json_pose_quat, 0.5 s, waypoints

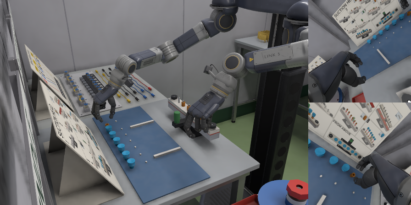R 697 -171 53, 0 0 -100, 100 0 0, 28, tips 15 25 124, 24 68 126, 6 69 126, -10 40 66, -21 39 60. L 493 212 133, 0 -1 -100, -100 1 0, 38, tips 14 -20 125, 24 -73 126, 6 -73 125, -10 -40 66, -21 -39 59. Base. Camera 946 848 625, -38 -81 -45, -90 44 -3
{"right": {"position": [0.697, -0.171, 0.053], "rotation": [0.002, 0.708, 0.706, -0.001], "gripper": 0.028, "thumb": [0.015, 0.025, 0.124], "index": [0.024, 0.068, 0.126], "middle": [0.006, 0.069, 0.126], "ring": [-0.010, 0.040, 0.066], "little": [-0.021, 0.039, 0.060]}, "left": {"position": [0.493, 0.212, 0.133], "rotation": [0.003, 0.704, -0.710, 0.002], "gripper": 0.038, "thumb": [0.014, -0.020, 0.125], "index": [0.024, -0.073, 0.126], "middle": [0.006, -0.073, 0.125], "ring": [-0.010, -0.040, 0.066], "little": [-0.021, -0.039, 0.059]}, "base": [0.000, 0.000, 0.000]}

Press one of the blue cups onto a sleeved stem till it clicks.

{"right": {"position": [0.697, -0.171, 0.023], "rotation": [0.003, 0.711, 0.703, -0.001], "ring": [-0.010, 0.040, 0.065]}, "left": {"position": [0.493, 0.213, 0.133], "thumb": [0.015, -0.020, 0.125], "middle": [0.006, -0.074, 0.125]}}
